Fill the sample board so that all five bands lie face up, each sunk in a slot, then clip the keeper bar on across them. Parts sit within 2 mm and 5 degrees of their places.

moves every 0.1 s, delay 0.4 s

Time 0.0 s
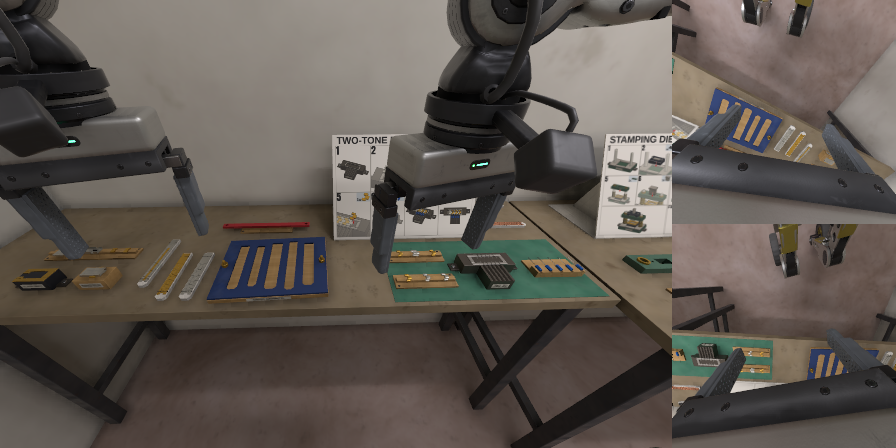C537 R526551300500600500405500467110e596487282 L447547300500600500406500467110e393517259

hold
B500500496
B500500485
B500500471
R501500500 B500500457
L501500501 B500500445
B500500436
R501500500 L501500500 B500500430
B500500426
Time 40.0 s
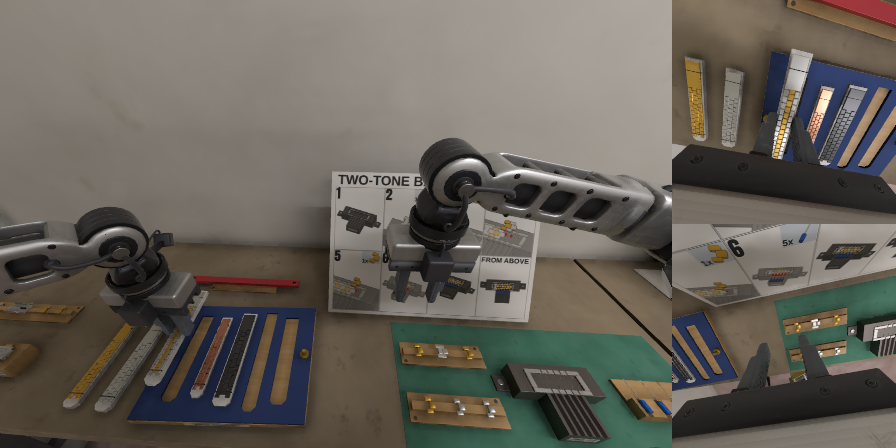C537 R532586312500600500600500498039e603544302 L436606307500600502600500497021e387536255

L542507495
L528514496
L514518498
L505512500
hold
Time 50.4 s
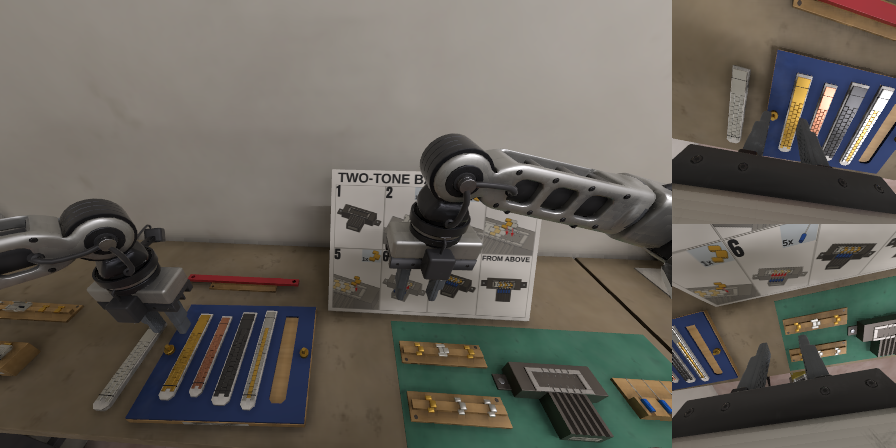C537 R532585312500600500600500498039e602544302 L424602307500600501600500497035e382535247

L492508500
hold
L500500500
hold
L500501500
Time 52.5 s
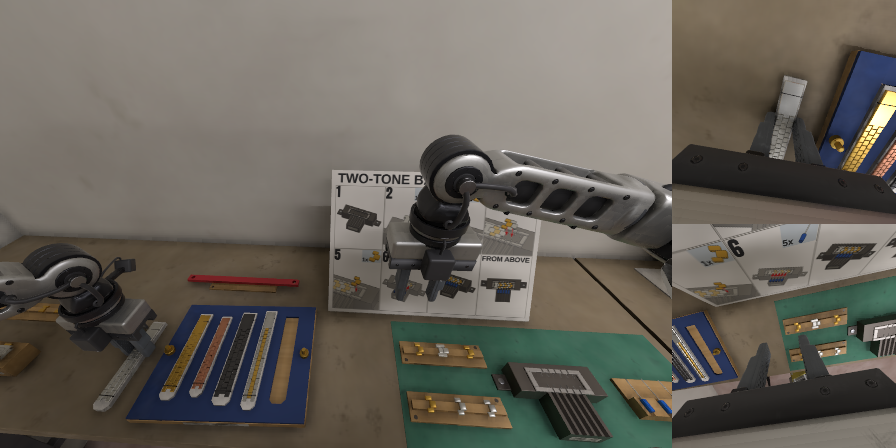C537 R532585312500600500600500498039e602544302 L408619305500600500600500494025e380543242

hold
L501487500
L505474500
L518467500
L533470500500499500500
L546481501501499500500e510490520
L553492502501499500500
L555498502
L556499501500499500500
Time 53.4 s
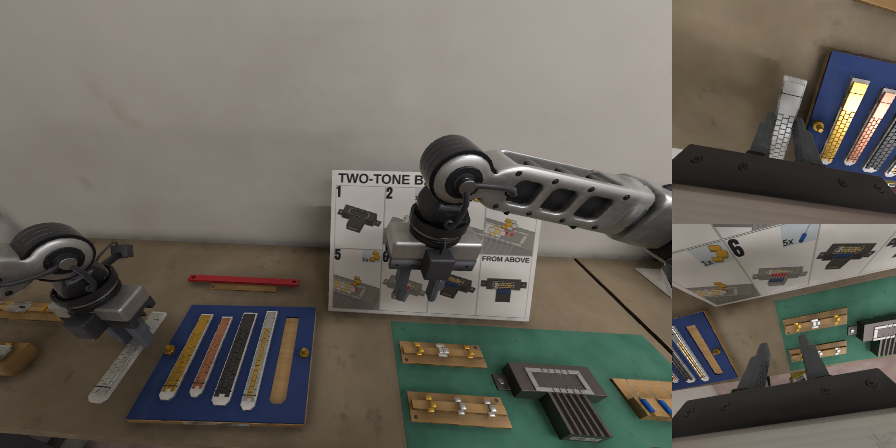C536 R532585312500600500600500498039e602544302 L416607305500600501600500494025e380539244

L556499502501499500500
L555500502501499499500
L554501502501499499500e531500531
L553501502501499500500
L552503502501499500500
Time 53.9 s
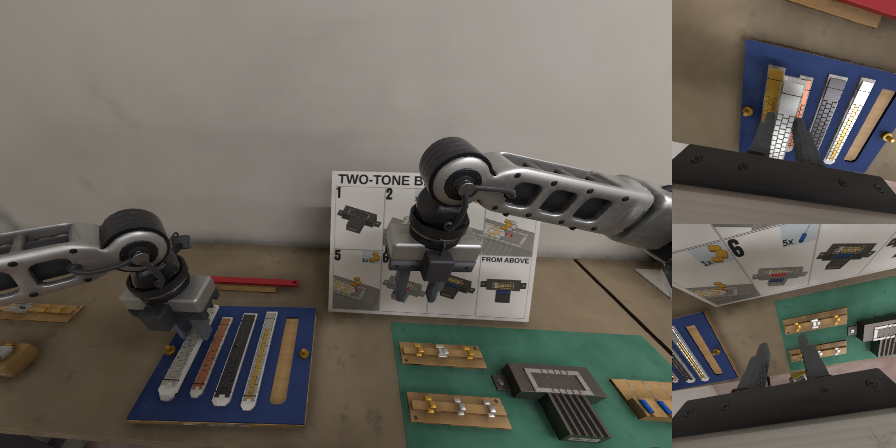C537 R532586312500600500600500498039e602544302 L445605306500600502600500496025e391538260

L547507502501499499500
L532514501
L516517500
L505512500501500500500
hold
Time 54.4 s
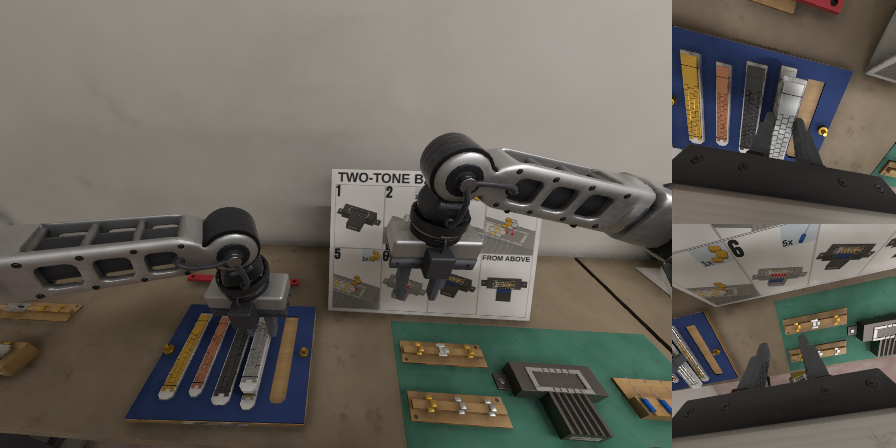C537 R532585312500600500600500498039e602544302 L473606308500600503600500498025e409539275

L500500500500500500500
hold
L500500500
L500502500
L500503499
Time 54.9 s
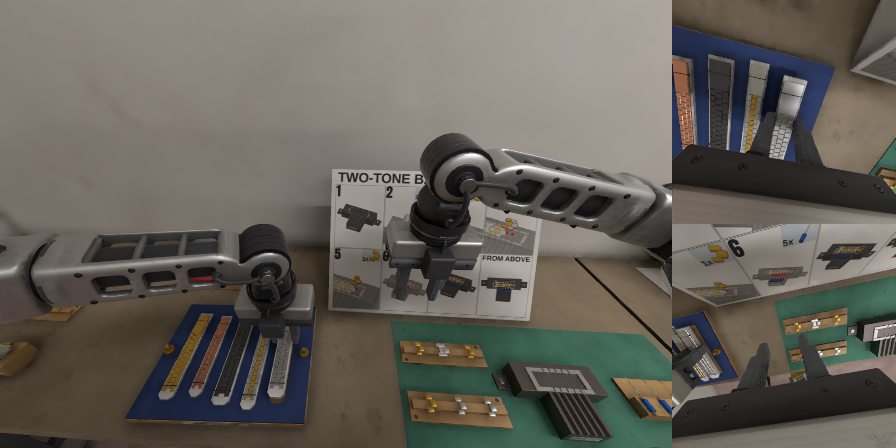C537 R532585312500600500600500498039e602544302 L477611308500600504600500498025e412542277

L500504499
L500504499
L500504499
L500503498499499500500
L500503499497500500500
